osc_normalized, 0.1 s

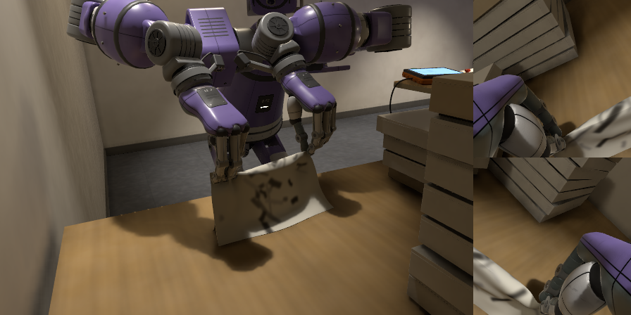R 578 -301 115, 0 0 -100, 95 33 0, 0, tips 15 38 124, 21 47 125, 5 45 124, -13 47 122. L 525 -127 114, 0 0 -100, -95 -32 0, 0, tips 19 -42 123, 20 -57 125, 5 -46 125, -12 -47 122. Camera 1078 -459 331, -89 30 -34, 34 94 -6

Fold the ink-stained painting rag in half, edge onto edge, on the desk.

[-0.099, -0.082, 0.028, 0.001, -0.005, -0.040, 1.00, 0.000, 0.000, 0.000, 0.000, 0.000, 0.000, 0.000, 0.000, 0.000, 0.000, 0.000, 0.000, -0.077, -0.080, 0.035, -0.006, -0.002, -0.042, 1.00, 0.000, 0.000, 0.000, 0.000, 0.000, 0.000, 0.000, 0.000, 0.000, 0.000, 0.000, 0.000]
